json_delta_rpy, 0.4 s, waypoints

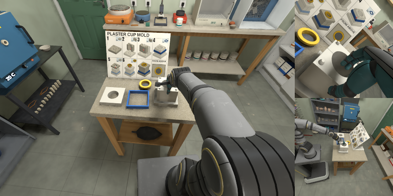R 467 6 128, 10 4 -99, 98 -20 9, 49, tips 13 9 104, 18 70 106, 4 70 105. Base. Head -5 49. Camera 17 152 580, 65 -5 -76, -8 -100 0

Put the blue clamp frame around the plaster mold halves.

{"arm": {"position": {"x": -2.5, "y": 22.2, "z": 41.9}, "rotation": {"roll": -1.5, "pitch": 1.4, "yaw": 19.2}, "thumb": {"thumb_x": 0.2, "thumb_y": 0.0, "thumb_z": 0.0}, "index": {"index_x": -0.5, "index_y": 0.2, "index_z": 0.0}, "middle": {"middle_x": 0.1, "middle_y": 0.2, "middle_z": -0.3}}, "head": {"pan": -0.1, "tilt": 0.0}}
